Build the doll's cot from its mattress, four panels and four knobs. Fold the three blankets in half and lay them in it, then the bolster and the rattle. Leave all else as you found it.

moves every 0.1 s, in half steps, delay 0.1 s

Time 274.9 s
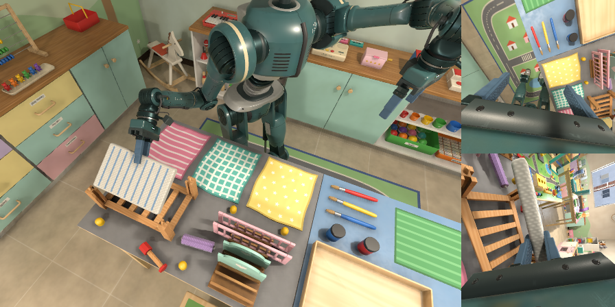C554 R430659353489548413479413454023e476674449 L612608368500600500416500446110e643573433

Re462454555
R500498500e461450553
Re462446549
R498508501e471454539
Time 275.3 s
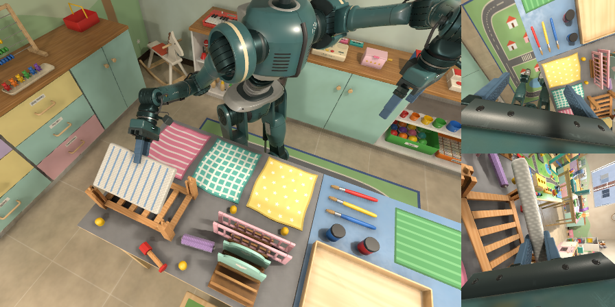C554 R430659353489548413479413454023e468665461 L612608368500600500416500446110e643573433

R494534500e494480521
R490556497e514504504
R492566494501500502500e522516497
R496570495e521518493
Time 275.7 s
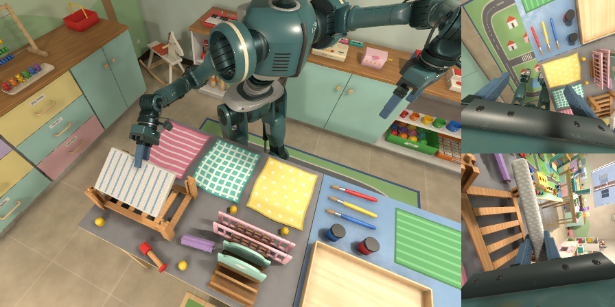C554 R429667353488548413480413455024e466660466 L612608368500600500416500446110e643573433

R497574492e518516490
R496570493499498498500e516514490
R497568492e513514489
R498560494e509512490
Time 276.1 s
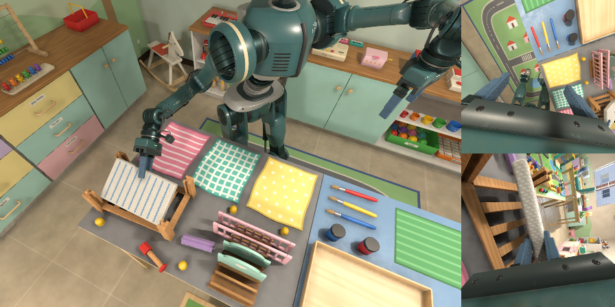C554 R428682352489548413479413455023e471663464 L612608368500600500416500446110e643573433

R501534496500498500500e504506494 L500500500
hold
hold
hold
R500502500
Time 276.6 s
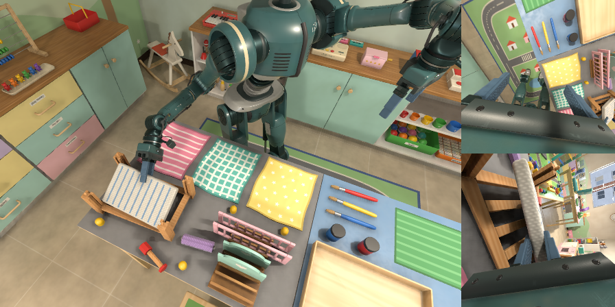C554 R427686351489545411479412458024e473665464 L613608368500600500416500446110e644573433

R502492499
R508488497
R511488496e487490504
R507492496500496500500e483486506
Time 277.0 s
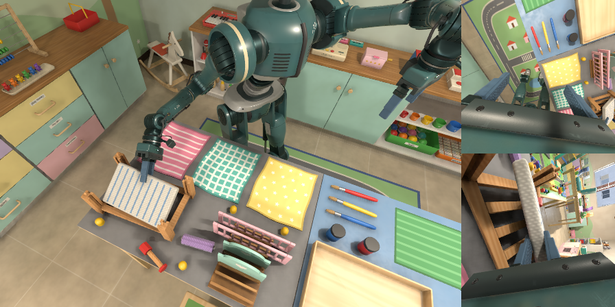C554 R428685350490548413479413454024e472665463 L612608368500600500416500446110e644573433

R499496498500492500500
R494500500500490500500
R492500501500492500500
hold
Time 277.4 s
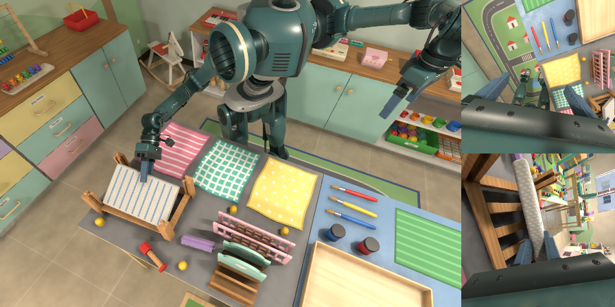C554 R428684350494548413482413453024e468662464 L612608368500600500416500446110e644573433

R498500501500498500500
hold
hold
R498498494
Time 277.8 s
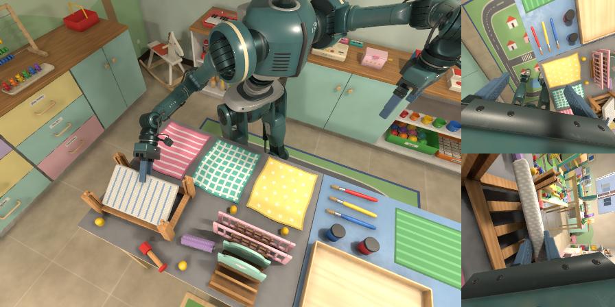C554 R428684350496548413483414453024e466661464 L612608368500600500416500446110e644573433

R496500489
R497504491
R498508494
R499506498
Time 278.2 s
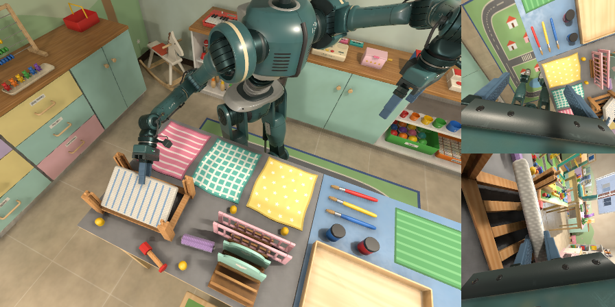C554 R427685348496548413482414453024e465662463 L612608368500600500416500446110e644573433

hold
hold
R500502500503500501540
R500502500503500501540
R500502500501500502540
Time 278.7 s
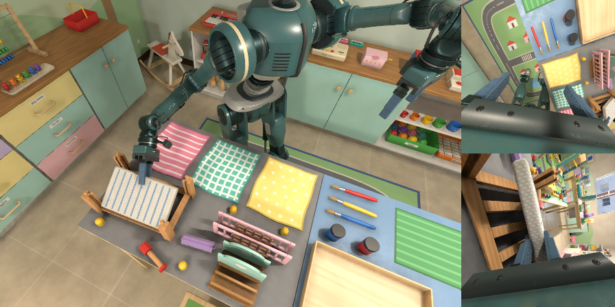C554 R427685348496548412482413454025e465662463 L612608368500600500416500446110e644573433

R500500500500500500540
R500500500500500500540
R500500500500500500540
R500500500500500500540
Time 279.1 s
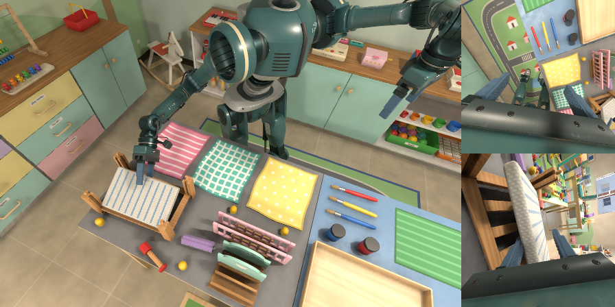C554 R427686348496548412483413453061e465662463 L612608368500600500416500446110e644573433

R500500500500500500540
hold
hold
hold
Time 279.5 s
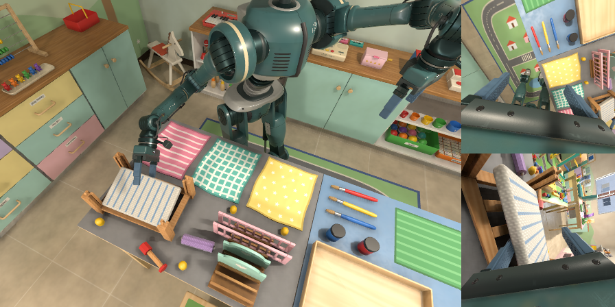C554 R427686348496548412483413453101e465662463 L612608368500600500416500446110e644573433

hold
hold
hold
R504506511
R508512523
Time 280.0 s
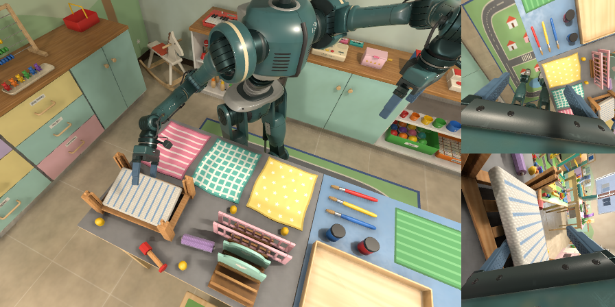C554 R427686348496548412483413453110e465662463 L612608368500600500416500446110e644573433

R510510528
R510504530
R513502532
R512500530
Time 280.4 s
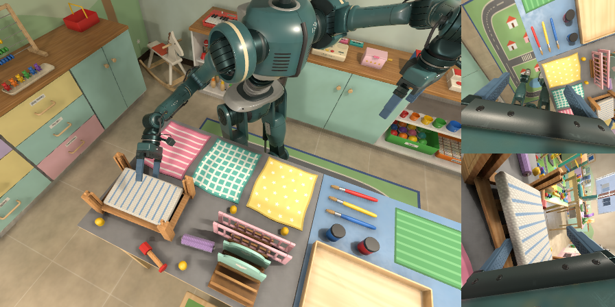C554 R429687354495548412483413453110e469661467 L612608368500600500416500446110e644573433

R506500519
hold
hold
hold
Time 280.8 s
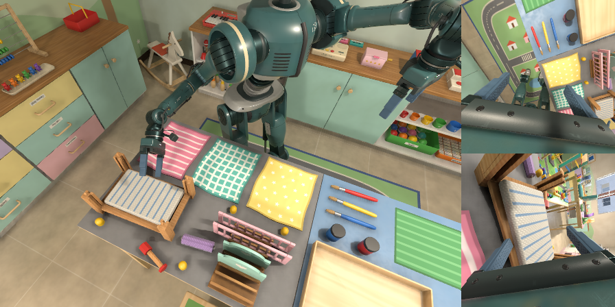C554 R430688358495548412483413453110e472659470 L612608368500600500416500446110e644573433

R495502497
R490504497
R488504496
R489502493
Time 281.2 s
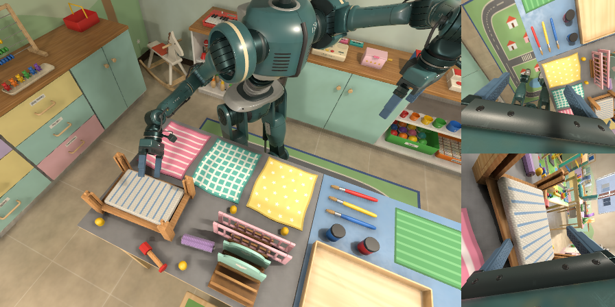C554 R429688357496548412483413453110e471659470 L612608368500600500416500446110e644573433

R492502490
R494500489
R497500492
hold
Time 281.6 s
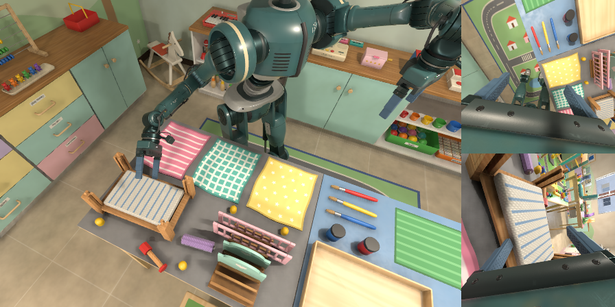C554 R428688355496548412483413453110e469660468 L612608368500600500416500446110e644573433

hold
R500500500
R501494502500500500485
R503460509
R507424515504500499473
R515408499513502496500e471482501
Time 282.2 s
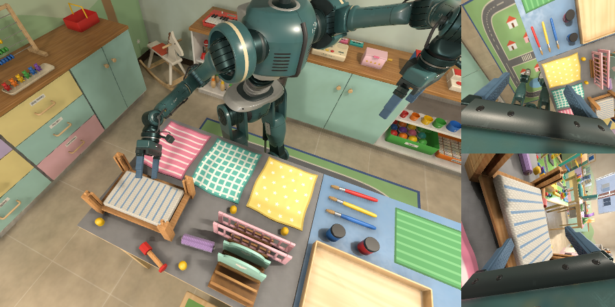C554 R428685356496548413483413453100e469658469 L612608368500600500416500446110e644573433

R520412478525504494482e449498469
R524428466531506492500e428502442
R526446466533508491490e420502426
R535464467535508490500e420494419
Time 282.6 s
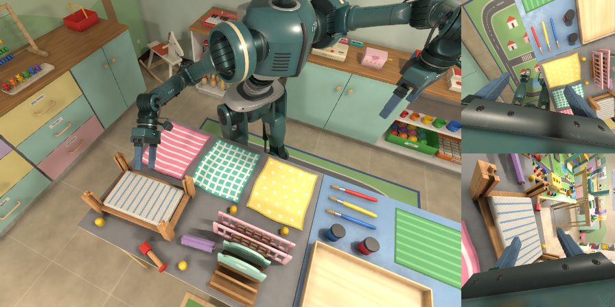C554 R432667353496562421478423440073e458656465 L612608368500600500416500446110e644573433

R542478467535508492491e419482418
R554492467535508492500
R564498466533508493493
R574500462534508495500
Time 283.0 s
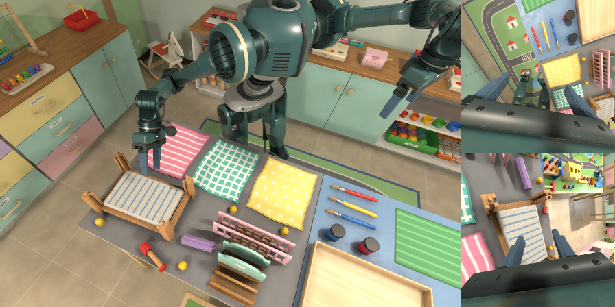C554 R441662347497580440470442424055e441653446 L612608368500600500416500446110e644573433

R581500460534508495494
R587500458532508495500
R591500457532508495497
R593500456528506497500e480428365
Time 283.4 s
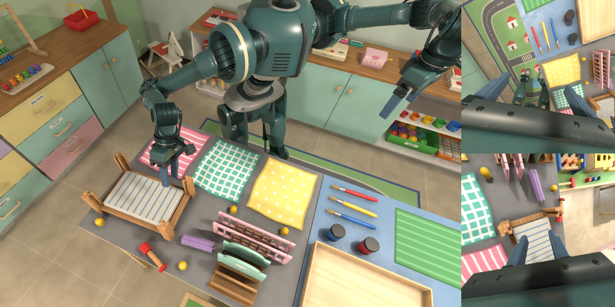C554 R458662338497592462464463414042e430645420 L612608368500600500416500446110e644573433

R593500458524504496500e487408375
R596504459520502495500e502402381
R596510459518502496496e515394387
R597518461516500497500
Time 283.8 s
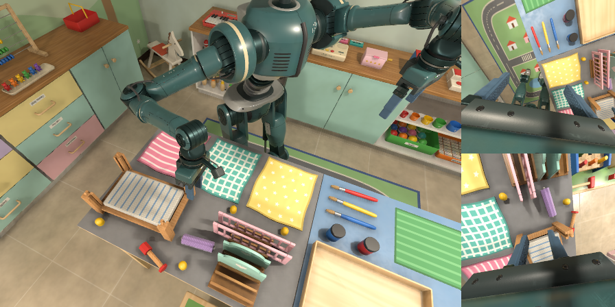C554 R478663330498598481460481410039e428627392 L612608368500600500416500446110e644573433

R595524462513500496500
R593530462513500496500
R593536464511500494500e598384408
R594542466509500495500
